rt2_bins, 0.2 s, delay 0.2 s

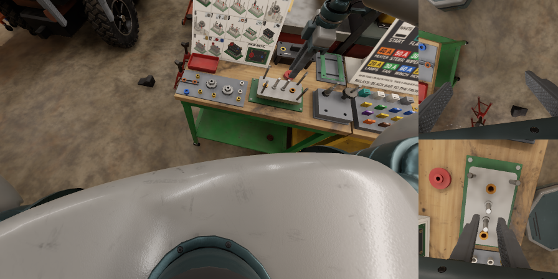R 491 -411 141, 0 0 -100, -91 40 0, 31. L 657 267 294, 0 0 -100, 0 100 0, 128. Head -10 69. Camera 111 -11 553, 35 -6 -93, -17 -98 0

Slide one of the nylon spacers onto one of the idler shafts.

0 143 154 130 128 128 128 194 128 128 128 128 128 128 0 128 128
